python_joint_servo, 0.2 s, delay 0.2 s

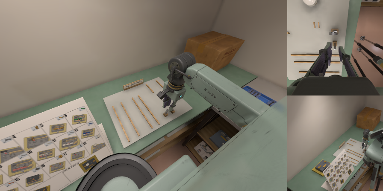R joints 120 97 -75 125 -75 98 -83, 436 -314 96, 0 0 -100, -100 -1 0, 21. Torso joints 608. Base. Head -30 48. Camera 224 -39 536, 58 -34 -74, -50 -87 0
arm.servo_j([2.088, 1.697, -1.301, 2.183, -1.313, 1.714, -1.449])
arm.gripper.move(0.021)
torso.move(0.608)
base.move(0.000, 0.000, 0.000)
head.move(-0.524, 0.836)

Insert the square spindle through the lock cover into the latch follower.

arm.servo_j([2.085, 1.679, -1.341, 2.187, -1.347, 1.698, -1.444])
arm.gripper.move(0.018)
